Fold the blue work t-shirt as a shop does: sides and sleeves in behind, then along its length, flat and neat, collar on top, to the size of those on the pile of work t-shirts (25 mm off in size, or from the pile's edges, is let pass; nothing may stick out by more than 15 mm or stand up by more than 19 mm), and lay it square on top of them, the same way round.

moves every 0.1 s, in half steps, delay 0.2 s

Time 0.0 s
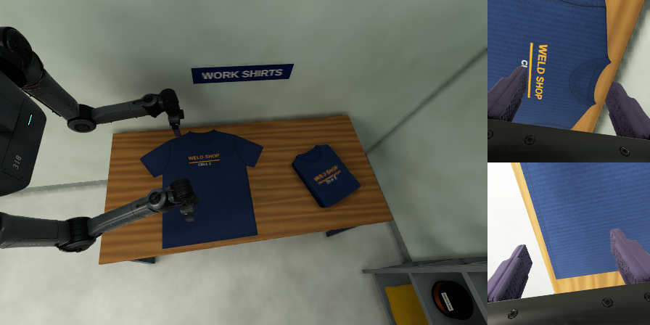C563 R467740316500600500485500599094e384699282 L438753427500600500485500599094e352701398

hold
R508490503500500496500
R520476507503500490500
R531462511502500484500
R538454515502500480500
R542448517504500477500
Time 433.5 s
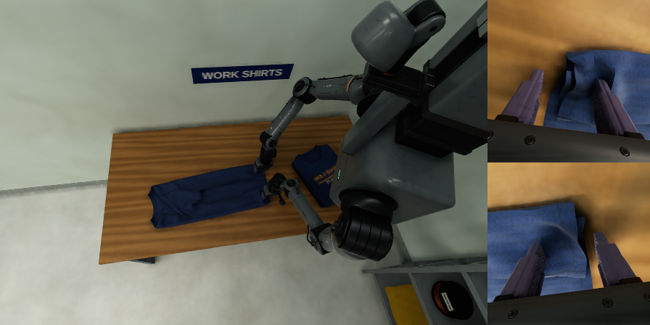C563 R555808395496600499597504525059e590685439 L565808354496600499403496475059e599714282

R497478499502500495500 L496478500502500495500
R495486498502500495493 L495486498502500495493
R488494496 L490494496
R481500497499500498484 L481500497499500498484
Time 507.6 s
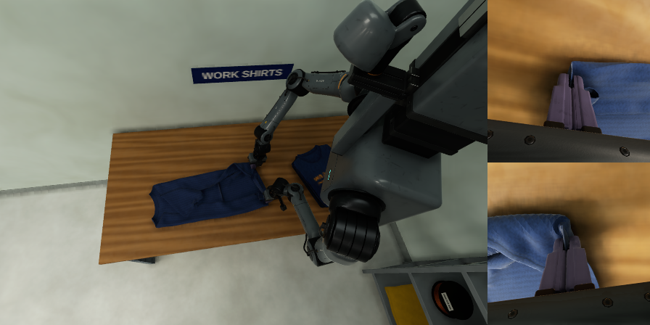C563 R544805398488599496596513525005e582681444 L563805346487599497404487475003e594714274

L500500500
hold
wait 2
R504502500 L503502501499500503500
R509506501501500502500e500498500 L507504501
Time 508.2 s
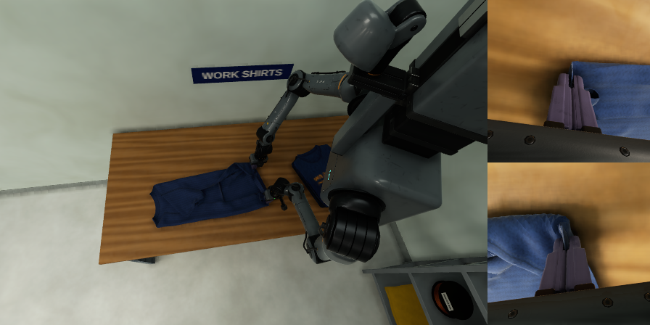C563 R544806398486599496596514525005e583681444 L563806346487599497404487475003e594714274

R516508502 L510506503499500503500
R517508504499500503500 L510508503499500503500
R517510504499500503500 L510510503499500503500
R517510504499500503500 L510508503499500503500
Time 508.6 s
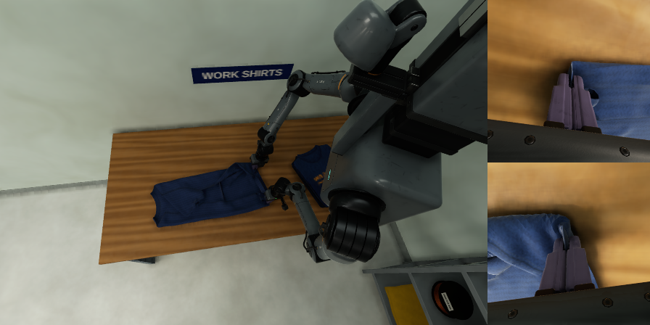C563 R546807398485599496596515525005e584681444 L564807347485599496404485475003e594713276

R517508504 L509508501499500503500
R515508505501500502515 L507506501499500503514
R512506504501500502505 L508504503501500502507
R510504503500500500516 L507502501500500500517
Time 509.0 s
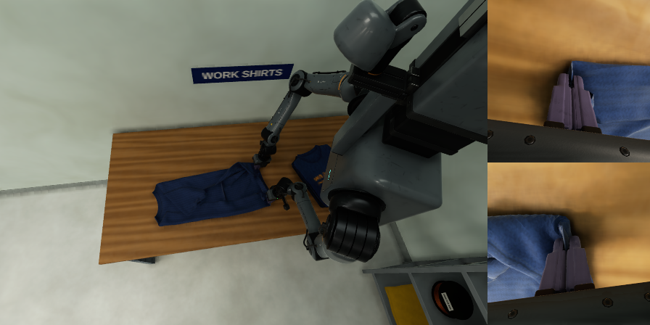C563 R550809399484599496595517525005e586682445 L566809347483598495405482475003e594713277

R509502501 L509500501
R504500500500500500511 L505500502500500500521
R505500502 L505500502
R507500501 L506500500
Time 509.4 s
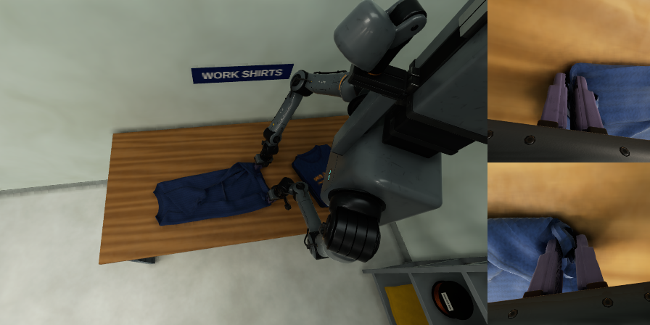C563 R552810399483598496595517525020e587682446 L568810347483598495405482475024e595713278

hold
R502498499 L500498500
R503490501501500497500 L503490501501500497500
R506478504 L505480502501500497504
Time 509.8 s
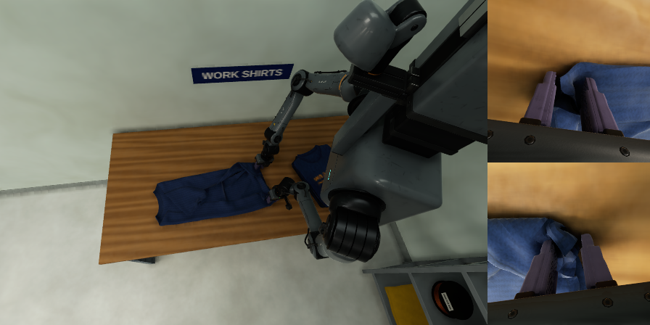C563 R553810400483598496595517525031e588682446 L569810348483598495405482475031e595713278

R505472502500500496505 L507472501500500496500
R507468501502500495504 L508468503502500495503
R505464502502500495500 L504466500502500495500
R504464500501500493506 L502464499500500494500
